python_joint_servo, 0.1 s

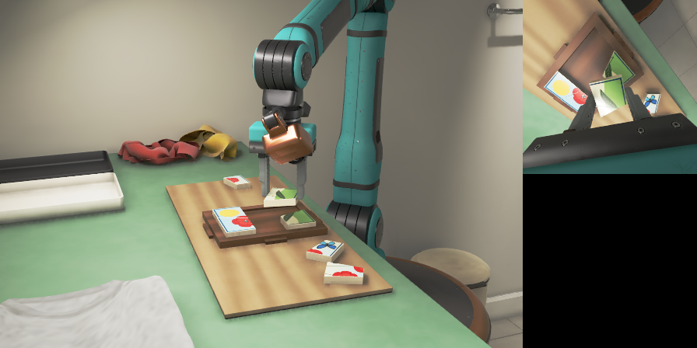R joints -71 -12 119 0 73 -11, 211 435 90, -1 0 -100, -99 14 1, 52. Camera 146 1482 459, 9 -95 -31, -100 -10 -1
arm.servo_j([-1.236, -0.210, 2.077, 0.006, 1.274, -0.192])
arm.gripper.move(0.052)

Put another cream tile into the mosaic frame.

arm.servo_j([-1.215, -0.262, 2.131, -0.001, 1.278, -0.421])
arm.gripper.move(0.046)
